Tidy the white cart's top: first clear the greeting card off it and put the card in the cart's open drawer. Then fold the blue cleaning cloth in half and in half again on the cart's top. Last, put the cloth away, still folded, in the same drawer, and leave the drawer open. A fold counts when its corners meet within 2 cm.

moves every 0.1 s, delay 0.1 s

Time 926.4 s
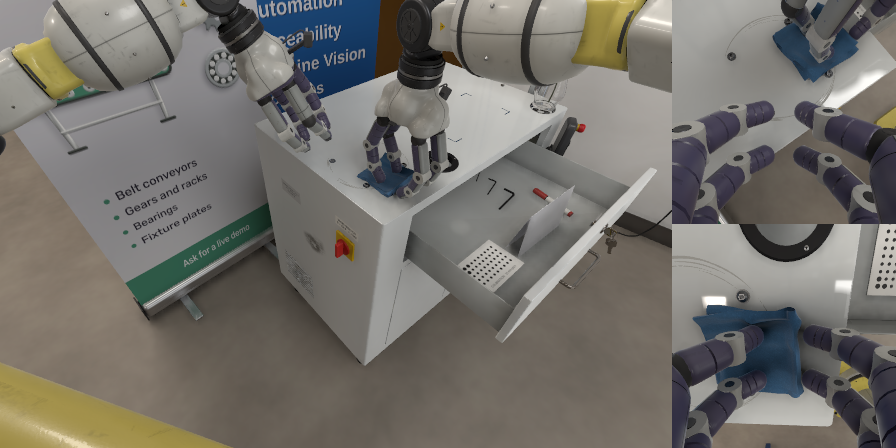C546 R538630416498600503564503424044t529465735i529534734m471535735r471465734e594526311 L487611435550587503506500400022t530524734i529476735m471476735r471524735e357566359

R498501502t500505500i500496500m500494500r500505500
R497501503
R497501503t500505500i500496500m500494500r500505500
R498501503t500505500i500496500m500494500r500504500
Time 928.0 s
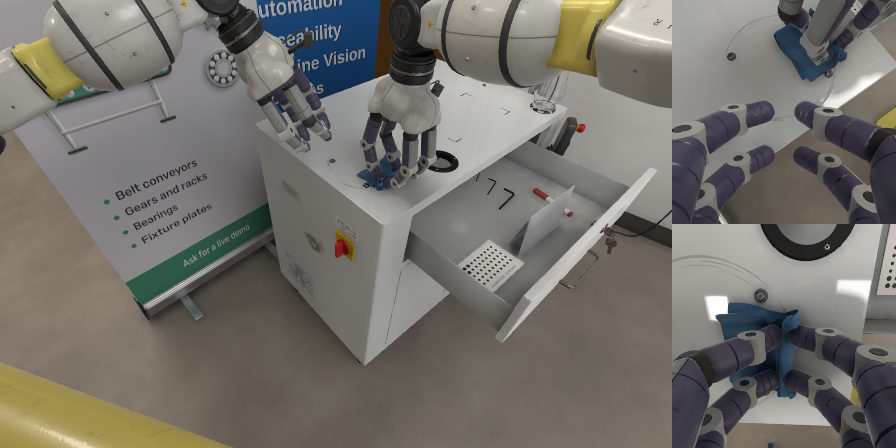C546 R535630420498600503564503424004t529488735i529517735m471513735r471483735e588530313 L487611435550587503506500400022t530524734i529476735m471476735r471524735e357566359

Rt500506499i500494499m500499499r500501499
Rt500505498i500493497m500492497r500507497
R500500500t500511495i500482493m500481493r500517493
R500496500t500518491i500473487m500472487r500527488
R500489501t500520490i500470485m500470485r500530486
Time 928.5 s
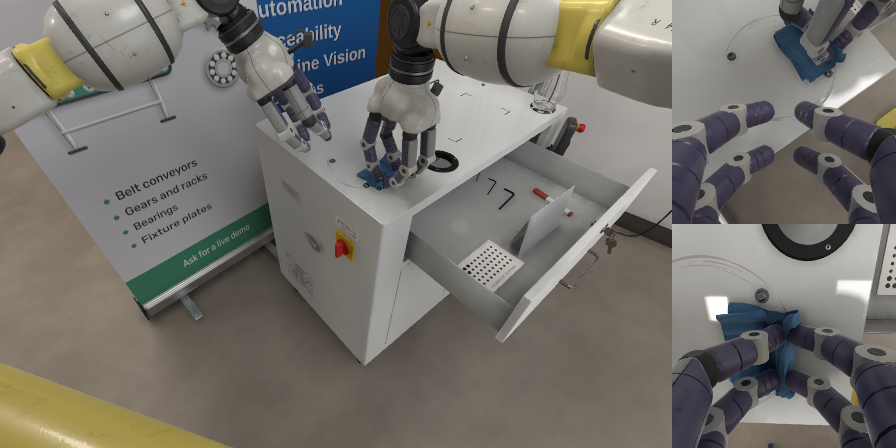C546 R535630420498600503564503424001t530491735i529517736m471511735r471484735e588530313 L487611435550587503506500400022t530524734i529476735m471476735r471524735e357566359

R500482502i500470486
R499476502499501500500
R499474501
R499473501499501499500
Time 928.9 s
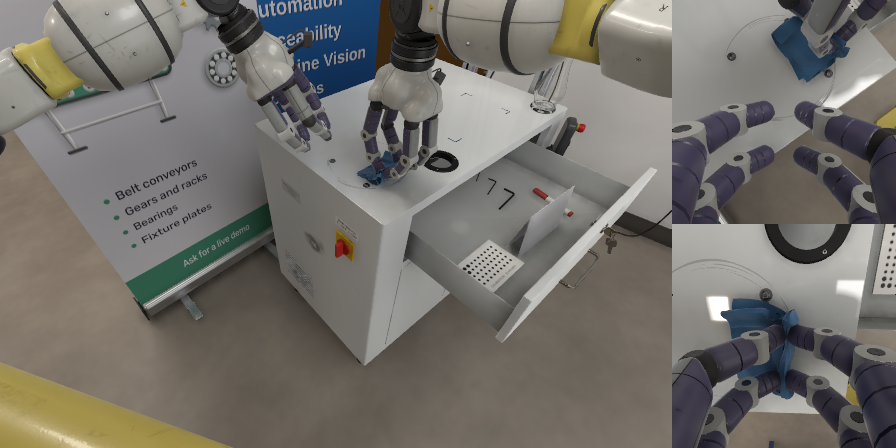C546 R534623420498600502564503423000t530491735i529516735m471511735r471485735e586528312 L487611435550587502506500400022t530524734i529476735m471476735r471524735e357566359

R499472501499501499500
R499471501499501499500
R499473501499501499500
R499477501499501499500
